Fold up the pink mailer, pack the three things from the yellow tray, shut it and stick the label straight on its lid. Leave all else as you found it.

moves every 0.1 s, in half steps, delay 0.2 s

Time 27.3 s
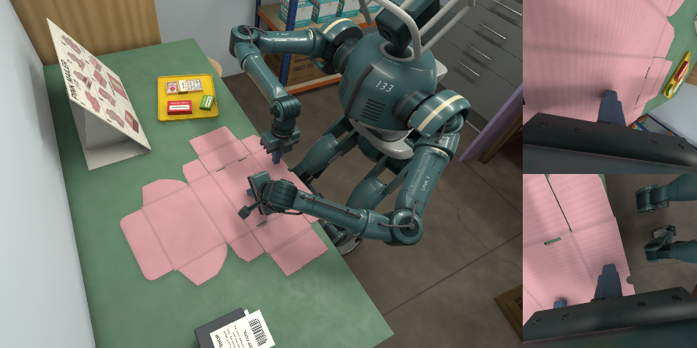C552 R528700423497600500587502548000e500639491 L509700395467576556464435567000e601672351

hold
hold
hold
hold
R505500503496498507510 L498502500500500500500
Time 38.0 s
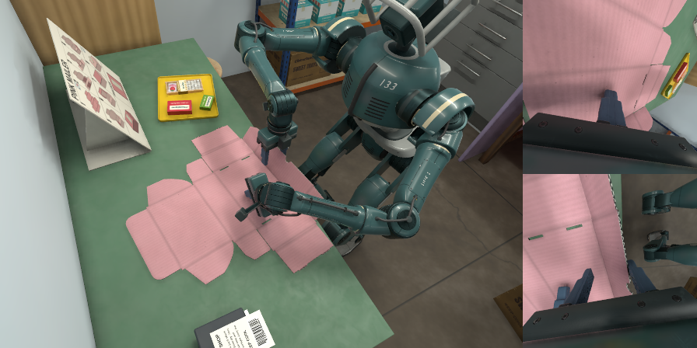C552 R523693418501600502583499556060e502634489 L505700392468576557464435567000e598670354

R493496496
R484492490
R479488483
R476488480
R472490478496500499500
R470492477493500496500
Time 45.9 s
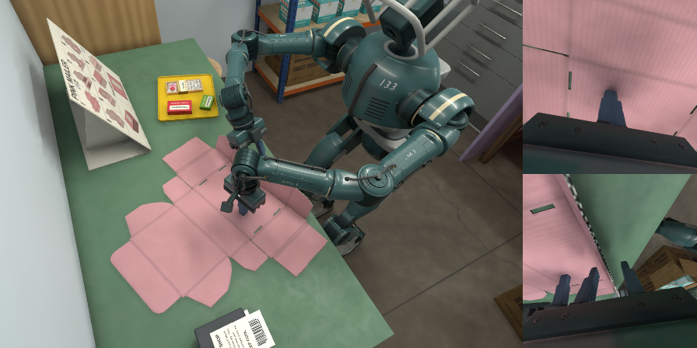C552 R512692410537587468568498573040e498649503 L501703376501600502427499569000e578653367

R480484481498500498494
R480490479497500495500
R478494479495500495500
R474498480495500495500
R472502479495500495500
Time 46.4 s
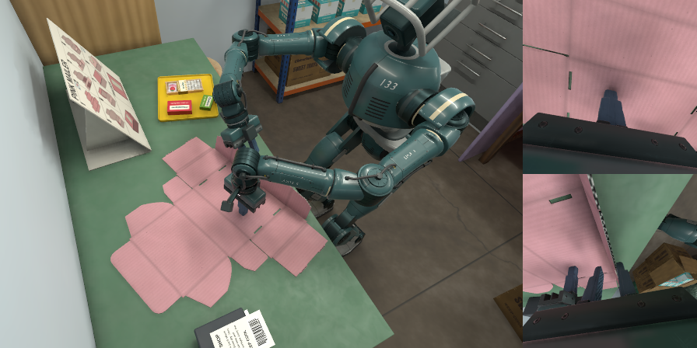C552 R507687405539585466568498573025e498648498 L501703376501600501427500569000e577653367

R472506479493500494500
R475508476493500494500
R476512476
R478514477
R480518477
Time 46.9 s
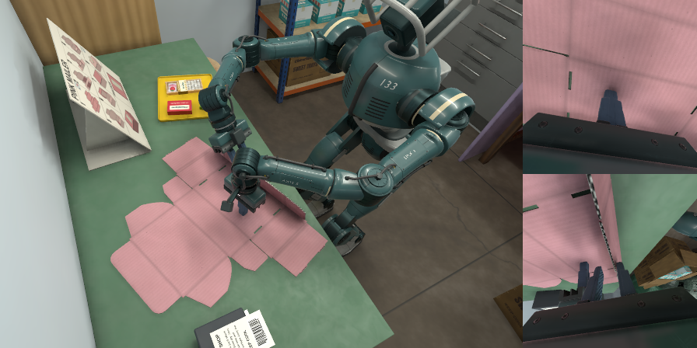C552 R501687400544582462568498574025e499650494 L501703376501600501427500569000e577653367

R482520480
R485520482
R487520485
R490520488
R490520490500502500500
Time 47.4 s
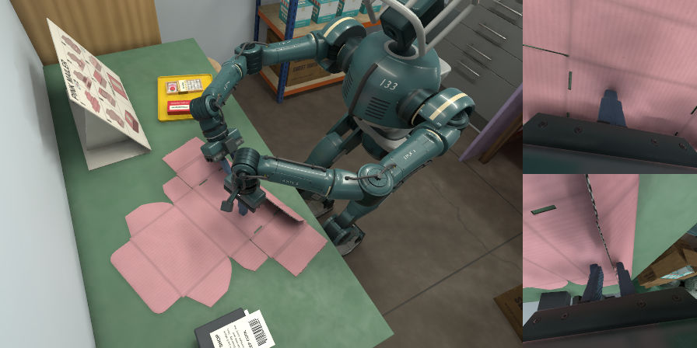C552 R496692395544581462568498574025e502652486 L501703376501600501427500569000e577653367

hold
hold
R495514495
hold
hold
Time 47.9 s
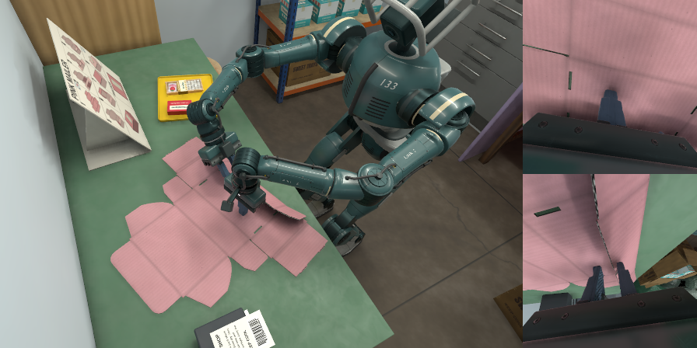C552 R495693394544581462568497573026e502652484 L501703376500600501427500569000e577653367

hold
hold
hold
R497510495
hold
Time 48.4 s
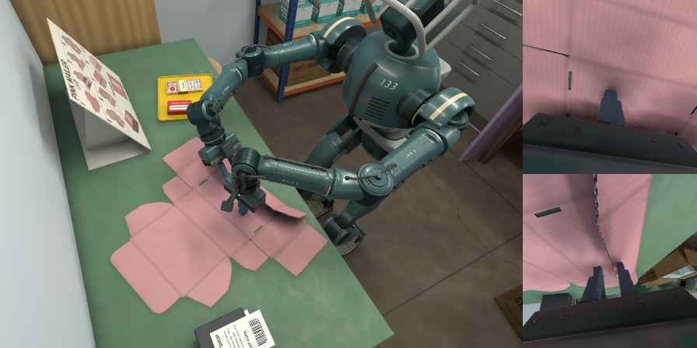C552 R495693393544581462568498573026e502652484 L501703376500600501427500569000e577653367

hold
R497508497
R502500502
R507492508500500502503
R512484513
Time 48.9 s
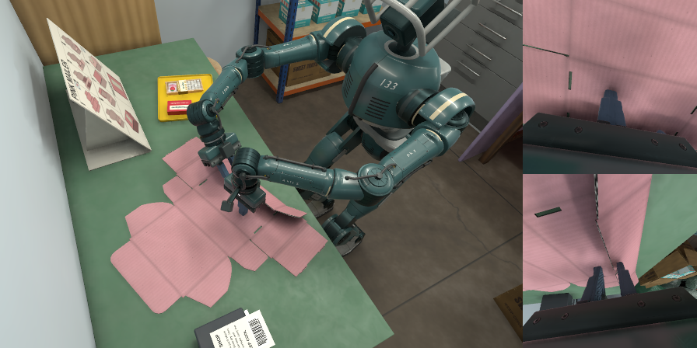C552 R495693393544581462568498573026e502652484 L501703376500600501427500569000e577653367

R515478518500500500506
R519480525502500500500
R523484526503500503506
R529490525505500505500
R534498522507500508504
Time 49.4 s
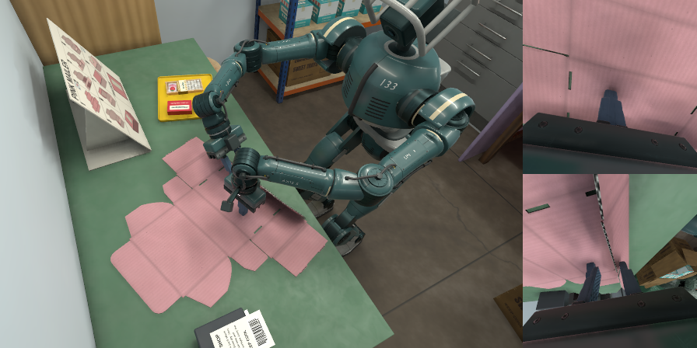C552 R499689398543582462568498573034e500650491 L501703376501600501427500569000e577653367

R533508526508500508500
R527512526507500508500
R515508518
R503504505502500500500
hold
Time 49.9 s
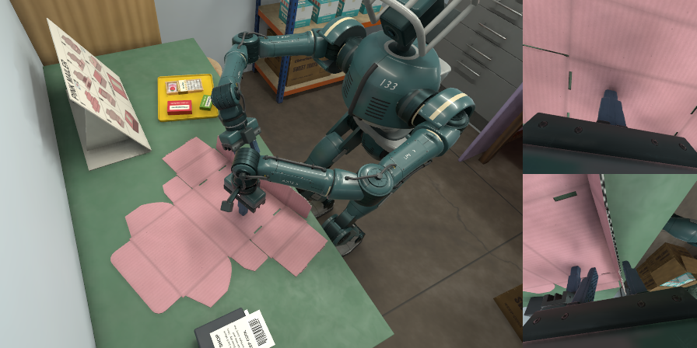C552 R508688405537587467568499573045e498648498 L501703376501600501427500569000e577653367

hold
hold
hold
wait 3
L505494497e506490493
L510470494502500500500
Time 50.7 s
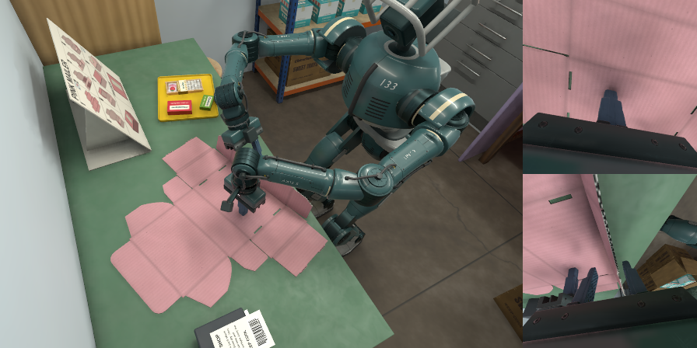C552 R508689406537587467568499573045e498648499 L501703376501600501427500569000e577653367

L513450488505502507500
R500500500 L519448488510506512500
L529452482513508515500
R500502500502500500503 L536456477517508518500
R502502502503500507500 L535462473518508520500
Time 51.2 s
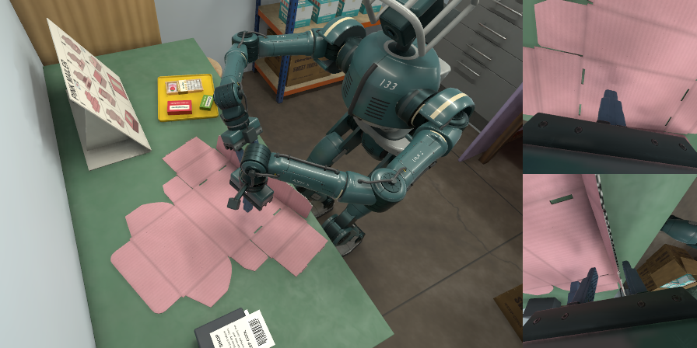C552 R508689406537587467568498573045e498648499 L505693373495600506430492571000e582649361

R501502506505502515496 L534466468519508518500
R500502508506502520500 L528468465519510516500
R502504509506502522494 L525472462521512515500
R500504508507502522500 L519476461521512515500e535502481
R498504508509504523500 L515476458519512514500
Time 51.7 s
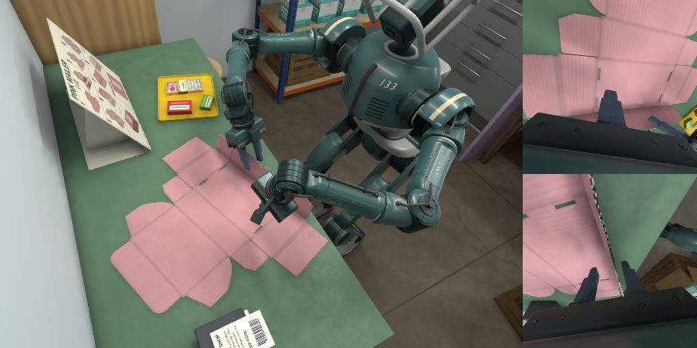C552 R508689407526592470569503572040e498646499 L514682365479595524439468573000e599651349

R497506505509504524500 L513480458520512513500
R497508503507502526496 L509484459518512512500
R495506503507502526500 L505488460516510512500
R495506505509504524500 L504490464514508509500
R495506503509504524500 L503496478509504506500
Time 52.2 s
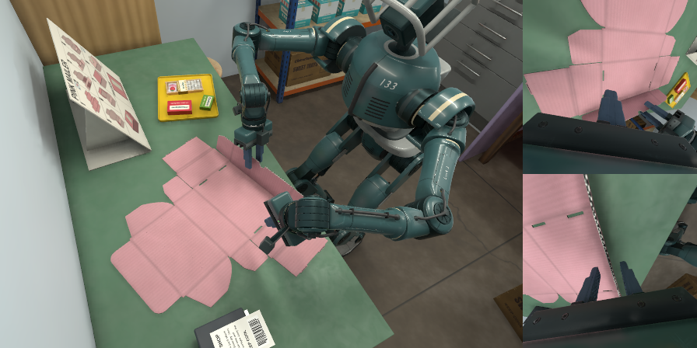C552 R507690409504597477569514571036e499640498 L518676353471585543453448571000e605652345

R495508503507502522492
R496510501505502515500
R496516499502500509494
R497520497
R497522497
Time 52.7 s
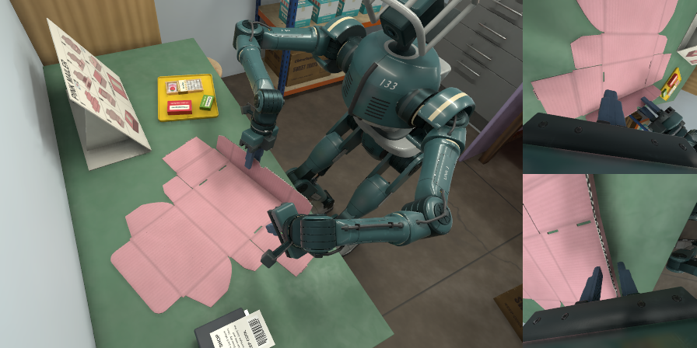C552 R506692409485597483567523570024e500636493 L518675350469582549457442569000e605652346

R498514498
hold
hold
R500500500500500500488
hold
hold
